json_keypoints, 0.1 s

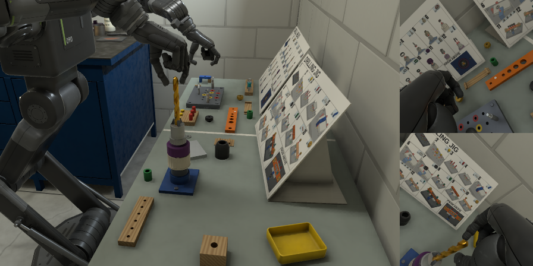R 431 -253 1090, 10 1 -100, 98 15 10, 12, tips 15 28 124, 15 66 125, 7 44 67, -10 41 59, -22 40 53. L 431 273 971, 0 -1 -100, -100 0 0, 33, tips 15 -14 108, 16 -80 109, 6 -44 74, -10 -41 66, -22 -40 60. Base. Camera 595 -978 1334, -13 88 -46, 99 14 -1
{"right": {"points": [419.3, -255.1, 1209.8, 415.4, -255.6, 1088.8, 446.5, -251.0, 1091.9], "thumb": [15.0, 28.3, 124.3], "index": [15.1, 65.8, 125.1], "middle": [6.6, 43.9, 67.2], "ring": [-9.9, 40.5, 59.5], "little": [-21.6, 40.5, 53.4]}, "left": {"points": [431.4, 273.4, 1091.2, 405.1, 272.8, 971.2, 457.6, 272.7, 971.2], "thumb": [15.2, -14.1, 107.8], "index": [16.1, -79.8, 108.8], "middle": [6.3, -43.6, 74.3], "ring": [-9.9, -40.7, 65.6], "little": [-21.6, -39.5, 59.7]}, "base": [0.0, 0.0, 0.000]}

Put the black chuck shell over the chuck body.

{"right": {"points": [419.6, -255.1, 1213.6, 415.3, -255.7, 1092.6, 447.3, -250.9, 1095.8], "thumb": [15.2, 27.3, 124.3], "index": [15.0, 66.3, 125.1], "middle": [6.6, 43.7, 72.2], "ring": [-9.9, 40.2, 63.3], "little": [-21.2, 39.6, 57.6]}, "left": {"points": [431.4, 273.4, 1091.2, 405.0, 272.7, 971.3, 457.8, 272.6, 971.2], "thumb": [15.2, -14.0, 107.8], "index": [16.1, -79.9, 108.8], "middle": [6.3, -44.1, 74.6], "ring": [-9.9, -40.7, 65.0], "little": [-21.5, -39.5, 59.8]}}
